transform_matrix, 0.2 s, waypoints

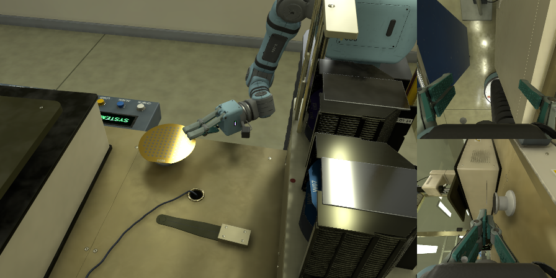R 387 -434 69, 65 -76 -4, -3 3 -100, 0. L 552 212 23, 0 0 -100, 0 -100 0, 120. Camera 1085 -235 724, -71 -16 -68, -20 98 -1
right matrix: -0.761 -0.027 0.648 0.387 -0.649 0.033 -0.760 -0.434 -0.001 -0.999 -0.042 0.069; gripper: 0.000
left matrix: 1.000 0.001 0.000 0.552 0.001 -1.000 0.000 0.212 0.000 0.000 -1.000 0.023; gripper: 0.120

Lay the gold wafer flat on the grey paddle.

right matrix: -0.708 -0.055 0.704 0.421 -0.706 0.060 -0.705 -0.415 -0.004 -0.997 -0.081 0.081
